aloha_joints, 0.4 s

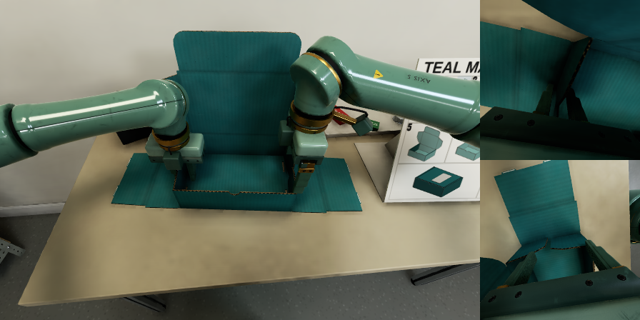R joints 96 32 -81 106 -134 118 -55, 491 -115 86, -3 1 -100, -100 2 3, 95. L joints 92 33 -88 99 113 -105 98, 521 134 17, -1 0 -100, -2 -100 0, 26. Torso joints 207. Base. Head 0 50. Camera 203 0 455, 64 0 -77, 0 -100 0
[1.609, 0.571, -1.539, 1.729, 1.967, -1.839, 1.715, 0.24, 1.674, 0.558, -1.420, 1.849, -2.339, 2.065, -0.966, 0.86, 0.207, 0.000, 0.000, 0.000, 0.001, 0.873]

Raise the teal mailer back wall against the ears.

[1.606, 0.566, -1.539, 1.723, 1.962, -1.836, 1.714, 0.18, 1.668, 0.560, -1.425, 1.855, -2.350, 2.057, -0.961, 0.86, 0.207, 0.000, 0.000, 0.000, 0.001, 0.873]
